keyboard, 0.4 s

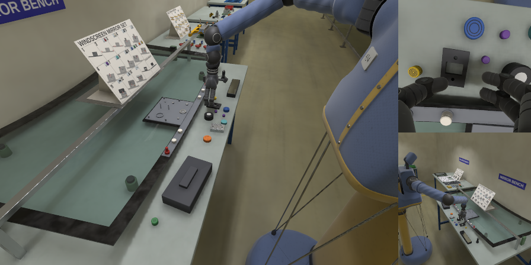R 72 658 1095, 0 100 0, -23 0 -97, 54, tips 0 -39 164, 15 38 166, -15 38 165. Base. Camera 701, 0 63 78, 100 0 0

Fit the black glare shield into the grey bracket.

> d8 f11 w15 e4
